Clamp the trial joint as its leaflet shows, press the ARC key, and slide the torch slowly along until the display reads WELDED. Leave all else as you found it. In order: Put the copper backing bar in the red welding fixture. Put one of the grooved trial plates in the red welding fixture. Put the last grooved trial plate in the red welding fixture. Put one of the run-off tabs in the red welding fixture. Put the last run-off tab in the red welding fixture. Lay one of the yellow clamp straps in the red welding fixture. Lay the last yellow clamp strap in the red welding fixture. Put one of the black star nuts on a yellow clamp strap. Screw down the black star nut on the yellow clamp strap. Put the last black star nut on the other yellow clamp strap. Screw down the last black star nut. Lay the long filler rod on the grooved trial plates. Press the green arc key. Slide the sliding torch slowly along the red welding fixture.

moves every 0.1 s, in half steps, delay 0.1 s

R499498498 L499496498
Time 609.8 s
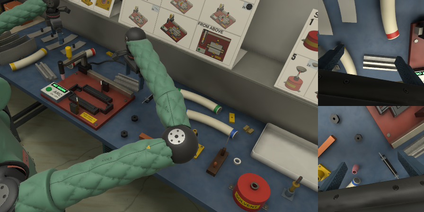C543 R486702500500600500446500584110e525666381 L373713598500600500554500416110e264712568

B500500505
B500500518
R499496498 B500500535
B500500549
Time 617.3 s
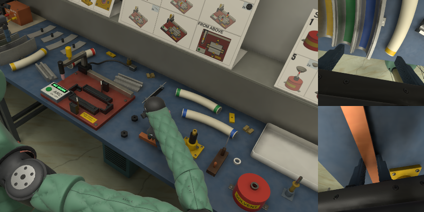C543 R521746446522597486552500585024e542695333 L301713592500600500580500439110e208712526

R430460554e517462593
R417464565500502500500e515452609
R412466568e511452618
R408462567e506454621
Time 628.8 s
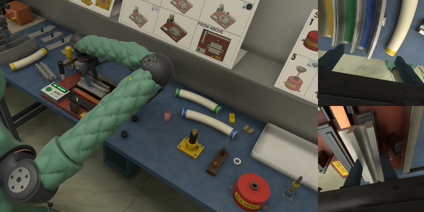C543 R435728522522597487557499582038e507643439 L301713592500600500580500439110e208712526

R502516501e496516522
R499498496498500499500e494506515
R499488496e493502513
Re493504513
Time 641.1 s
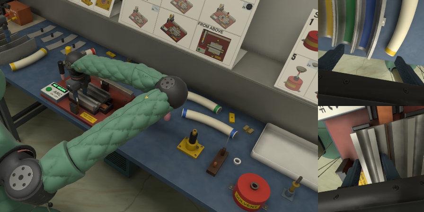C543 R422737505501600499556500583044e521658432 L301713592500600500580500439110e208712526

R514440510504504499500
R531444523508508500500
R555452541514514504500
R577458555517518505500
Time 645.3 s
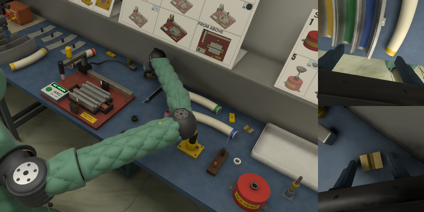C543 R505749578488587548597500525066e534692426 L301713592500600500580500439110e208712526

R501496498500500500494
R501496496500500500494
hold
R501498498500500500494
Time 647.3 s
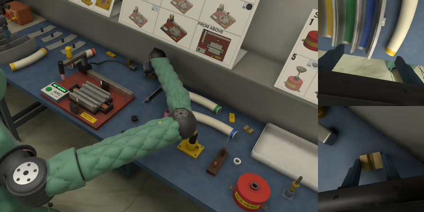C543 R505749578488587548597500525043e534692427 L301713592500600500580500439110e208712526

hold
R499482496
R496468491500498500500
R485458471498494499500e500482494
R470460449498488499500e506478479
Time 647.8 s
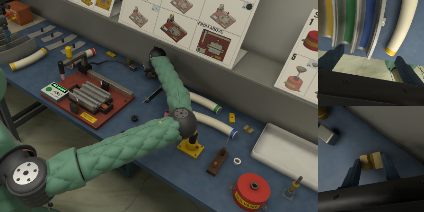C543 R505745577487587547596500526043e534689425 L301713592500600500579500439110e208712526

R455462426499482498500e514486462
R446464414499478498500e518494455
R442466406498478499500e516492453
R438470403498476501500e514492452
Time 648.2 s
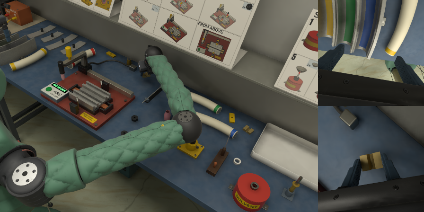C543 R495738562483588545592498538043e538685413 L301712592500600500580500439110e208712526

R440472404498476501500
R439470402498476501500
R441472402498476501500
R441472402498474501500
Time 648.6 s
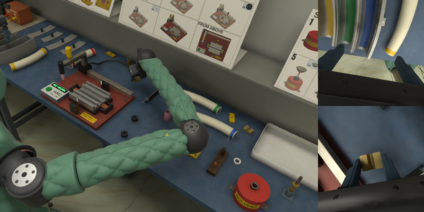C543 R483732542476588540585499553043e542684400 L301713592500600500580500439110e208712526

R441474402499474502500e510500453
R441478400499474502500e508498453
R442482398499476504500e509504451
R442488396499476504500e508512453
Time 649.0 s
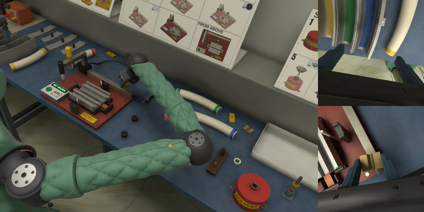C543 R471728522469588535574499567043e544683388 L301713592500600500580500439110e208712526

R441492400501476504500e508514454
R439500408501476504500
R439510426501478502500
R447518451502482501500
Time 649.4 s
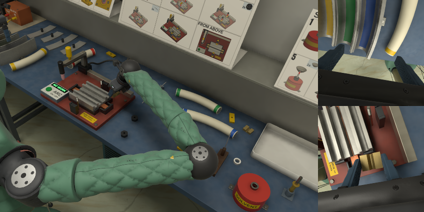C543 R458727503461587530562500578043e545686378 L301712592500600500580500439110e208712526

R462528472502488501500
R481532487
R494520492
R499508496
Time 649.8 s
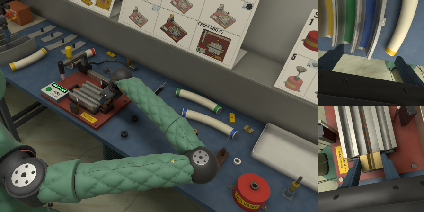C543 R451733498459587528557500583043e546689379 L301713592500600500580500439110e208712526

hold
R501496498
R501498498e498494508
R501506498
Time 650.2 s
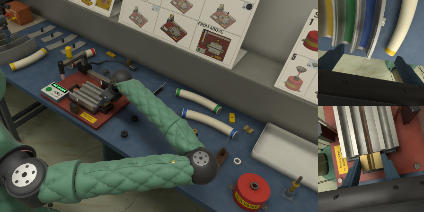C543 R451734498459587528557500582043e546689379 L301713592500600500579500439110e208712526

R501516498
R501524498
R499522498
R499512498
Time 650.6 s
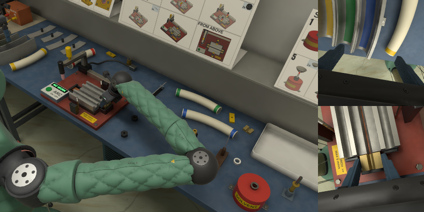C543 R451738498459587528557500582043e546690379 L301713592500600500580500439110e208712526

hold
hold
R501498496500498500510
hold
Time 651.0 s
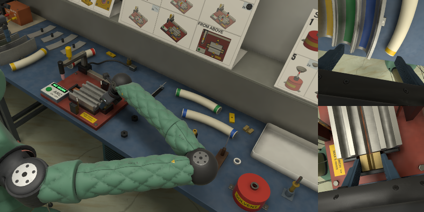C543 R451739498459587528556500583043e546691379 L301713592500600500580500439110e208712526

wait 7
R501500498
hold
hold
R501480498
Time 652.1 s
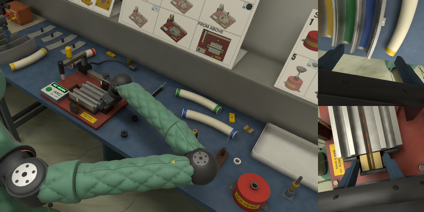C543 R451739498459587528556500583053e546691379 L301713592500600500579500439110e208712526

R505460497
R527454492501506498500
R552460489501514496500e499484463
R582466486502524494500e498484444
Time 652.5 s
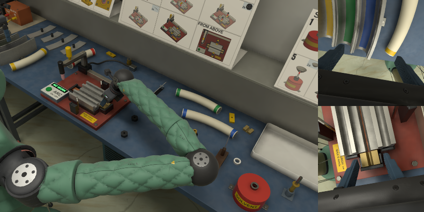C543 R457732497461587530560499580053e546688374 L301713592500600500579500439110e208712526

R603470483500530494500
R618474485498532493500
R617478487497532495500
R616480491495534497500e497500456
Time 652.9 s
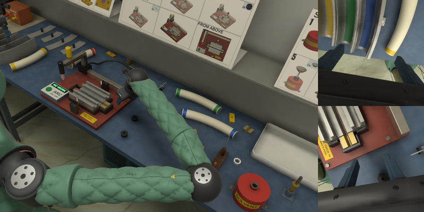C543 R479726495472589536576497565053e545688360 L301712592500600500580500439110e208712526

R619480494494536498513e495494464
R621482494494536498500
R619486496494536498500
R619490496494536498500
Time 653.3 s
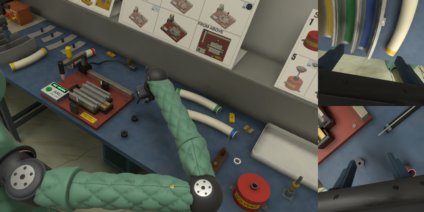C543 R507723494484591538591499541066e544688351 L301713592500600500580500439110e208712526

R621492496496536499500
R621496496498536499500e499502489
R623500497498538499500e499498489
R621504496501538498500e500502494
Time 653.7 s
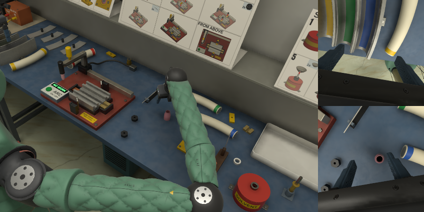C543 R530723494492592539598501519066e544688347 L301713592500600500579500439110e208712526

R619508496503536497500e501510496
R617510495505536497500e501510496
R617514493506536500500e501506498
R620516492506536500500
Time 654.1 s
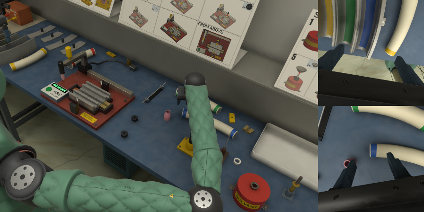C543 R558726493504591542599500489066e544690344 L301713592500600500579500439110e208712526

R620518492507536498500
R616518493507534498500
R614520490506532500500
R615520488506532502500
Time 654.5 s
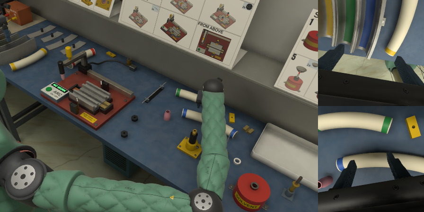C543 R583730491515589544594501465066e544693344 L301713592500600500580500439110e208712526

R615522486504532501500e506504526
R614522484501532502500e507498537
R612520482498532506500e506498541
R613522478492532508500
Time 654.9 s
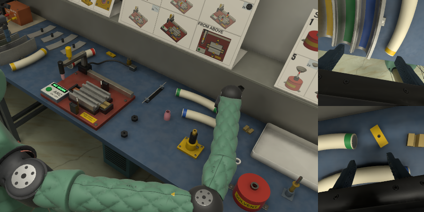C543 R604735488521589540585504447066e545693348 L301713592500600500580500439110e208712526

R610520475485530509500
R598518474481526510500
R585518474479524509500
R559520480482516508500
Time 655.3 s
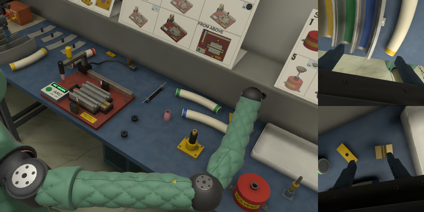C543 R627740482520595523571502430066e546693362 L301713592500600500579500439110e208712526

R539520485486510505500
R519512490493506502500
hold
hold
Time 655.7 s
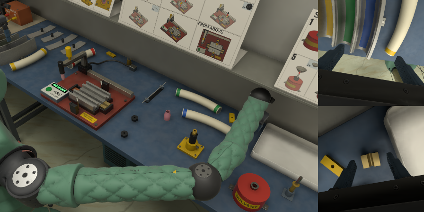C543 R630743481518597518569500427066e546693367 L301713592500600500579500439110e208712526

hold
hold
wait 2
R498498499
hold
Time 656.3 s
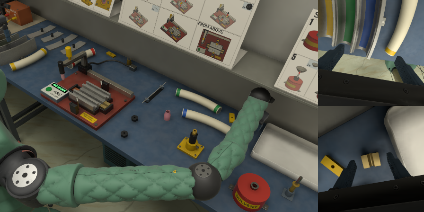C543 R630742481519597518569500428066e546693367 L301713592500600500580500439110e208712526

hold
hold
R495514497
R493528496e500508506
R493534496
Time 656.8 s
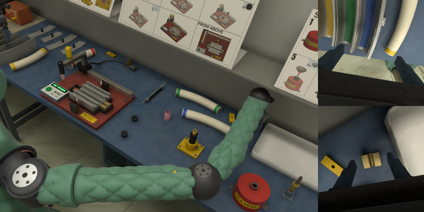C543 R629745481519597518569500427066e547694367 L301713592500600500579500439110e208712526

R497526497
R497516497
hold
hold
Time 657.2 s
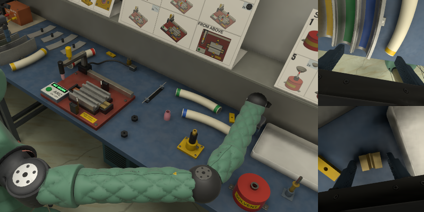C543 R629750481519597518569500427066e547695366 L301713592500600500580500439110e208712526

R501496498500500500494
hold
R499498498500500500494
hold
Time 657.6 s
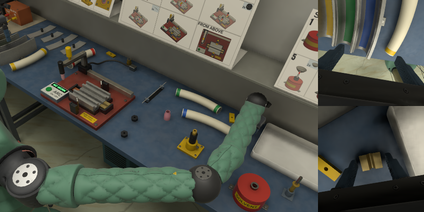C543 R629750481519597518569500427054e547695366 L301713592500600500580500439110e208712526

R499498498500500500494
hold
R500498500500500500494
hold
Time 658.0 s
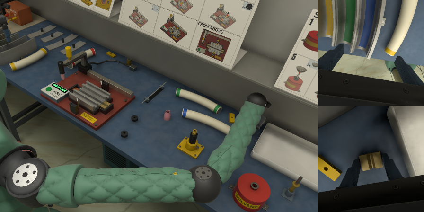C543 R629750481519597517569500427044e547695366 L301713592500600500580500439110e208712526

R499496498500500500494
hold
R499496498500500500494
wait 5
R499496496
hold
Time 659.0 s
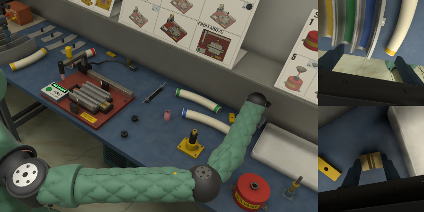C543 R629750481518597517569500427043e547694366 L301712592500600500580500439110e208712526

hold
hold
R498478499502500499500
R491462502503498497500
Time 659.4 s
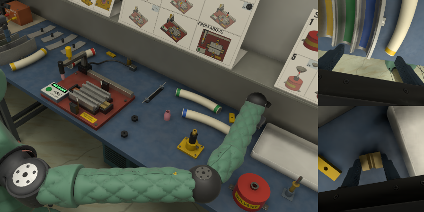C543 R629749481519597518569500428043e547694366 L301713592500600500580500439110e208712526

R474448512509492488500
R455444523517486482500
R444446531523484477500
R440450534525482475500
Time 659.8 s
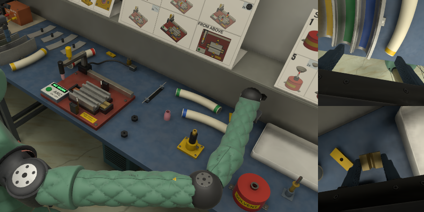C543 R619737486530590532575498434043e546693357 L301712592500600500580500439110e208712526

R433456534523482475500e495500457
R429460535521480474500e494498461
R423460536520480472500
R416458536520480472500
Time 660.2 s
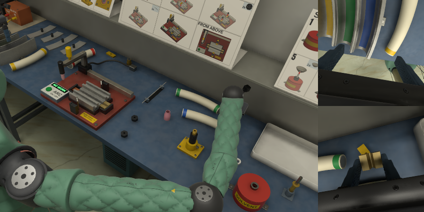C543 R606729493540579547582492444043e544693347 L301713592500600500580500439110e208712526

R408460536516480471500
R402464537511478472500e498498491
R394468535507478475500e499494502
R394472528502480478500e500492506
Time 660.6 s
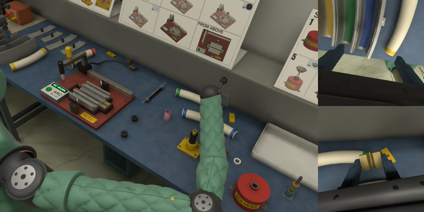C543 R586722501546565560587480455043e544692343 L301712592500600500580500439110e208712526

R388478525497480481500e502490517
R385484522491480485500e502484523
R384490517488480491500e503482530
R382494515484480492500e503478536
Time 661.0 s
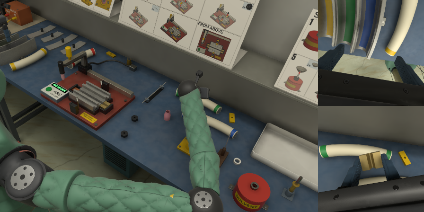C543 R562719506545563563589467469043e544690345 L301713592500600500579500439110e208712526

R385496512481480495500e503476544
R382500509478478498500e502474548
R380504508477478502500e501470552
R383506505474478504500e500468556
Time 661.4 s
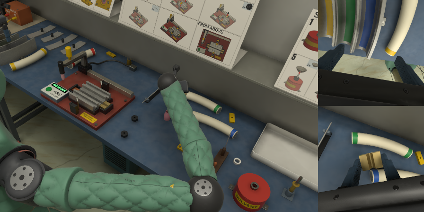C543 R537720509537572559592462488043e544684353 L301713592500600500579500439110e208712526

R382506502474478506500e499466562
R382506502474476506500e498468564
R380506502476476506500e497470567
R380506500475476508500e494468573
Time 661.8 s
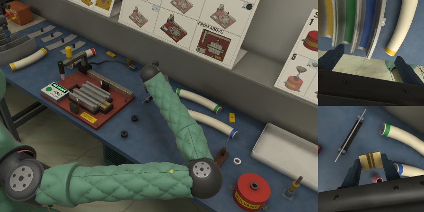C543 R512722510525583550593465511043e543677364 L301713592500600500580500439110e208712526

R382506500479476509500e491472574
R382504502482474508500e491474574
R379502504482474506500e490476580
R379500504484474506500e487476583
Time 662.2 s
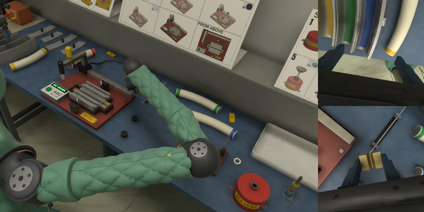C543 R487723511513590541591472532043e542671378 L301713592500600500580500439110e208712526

R381500504486476507500e485478583
R383496507488476505500e482478584
R382498509490474506500e477482589
R382496511490474506500e474484592
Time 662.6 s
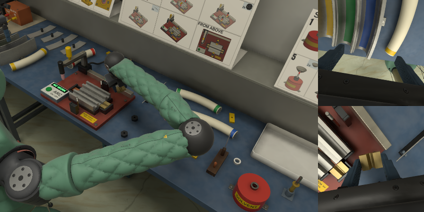C543 R462724513503594534584479550043e538666394 L301713592500600500579500439110e208712526

R385496514492474506500e472486594
R386496516492474506500e469490597
R385498520492474506500e465496603
R384502524492472508500e460502605
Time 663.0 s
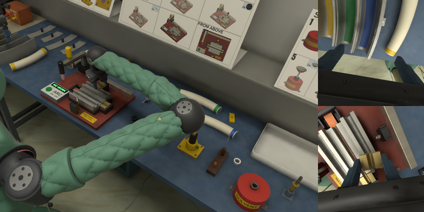C543 R438724517494596527574486566043e531663413 L301713592500600500580500439110e208712526

R389504529491472510500e458510605
R394510533491474512500e456520606
R407522532491478512500e462532598
R429532525493482511500e469538579
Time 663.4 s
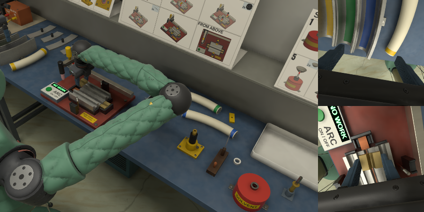C543 R416726524483597518561496579043e523665433 L301713592500600500579500439110e209712526

R459540514496488507500
R484538504
R496522499
R499506498500500500500
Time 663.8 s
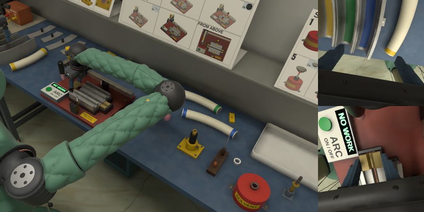C543 R410734526479597515556500583043e521670440 L301713592500600500579500439110e209712526

hold
hold
hold
hold
R503496497
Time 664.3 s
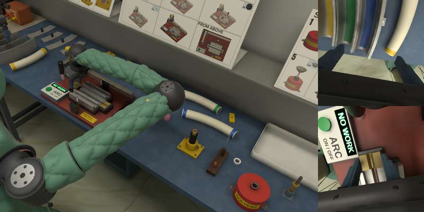C543 R410735526479597515556500583043e521670440 L301713592500600500580500439110e208712526

R503496497
hold
hold
R501508496
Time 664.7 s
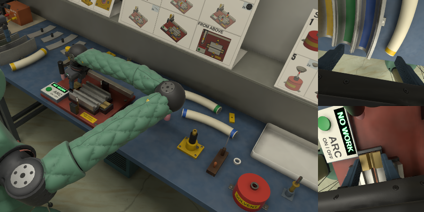C543 R410734526479597515556500583043e521670440 L301713592500600500579500439110e208712526

R501518496
R503524497
R503520497
R501512496
